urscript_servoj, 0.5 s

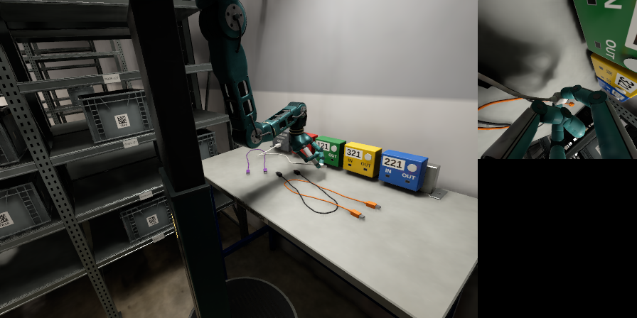R joints -13 3 101 0 -104 78, 425 -12 59, 27 -58 -77, 33 -69 64, 23, tips 0 29 104, 13 8 149, -14 8 149. Torso joints 836. Base. Camera -216 -687 479, 37 85 -38, 90 -43 -10
servoj([-0.2321, 0.0527, 1.7625, 0.0030, -1.8223, 1.3665])
rq_move(215)
set_thumb([0.000, 0.029, 0.104])
set_index([0.013, 0.008, 0.149])
set_middle([-0.014, 0.008, 0.149])
set_torso([0.836])
set_base([0.000, 0.000, 0.0000])

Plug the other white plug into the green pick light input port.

servoj([-0.1900, -0.0560, 1.9109, -0.0106, -1.8650, 0.5600])
rq_move(240)
set_index([-0.001, 0.000, 0.141])
set_middle([0.001, 0.000, 0.141])
